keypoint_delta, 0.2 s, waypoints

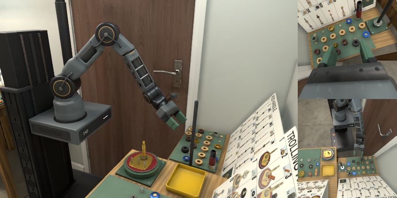R 141 453 854, 66 56 -50, -61 0 -79, 64. Base. Camera 567, 0 37 93, 100 -1 0

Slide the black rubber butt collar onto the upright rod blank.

R517530469485500477505500511 B500500500
